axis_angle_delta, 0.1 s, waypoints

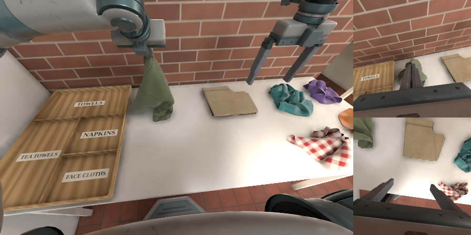R 475 -372 1142, 0 0 -100, 0 -100 0, 128. L 614 34 1188, 74 -5 -67, -7 -100 0, 3. Base. Head -7 51. Camera 131 -10 1400, 63 -7 -78, -11 -99 0

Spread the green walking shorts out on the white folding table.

right position: -0.1 0.0 0.1; rotation: -0.31 -0.95 0.07 0.1
left position: -3.9 -0.5 7.1; rotation: -0.09 -0.87 0.49 7.5
base: 0.1 0.0 0.0
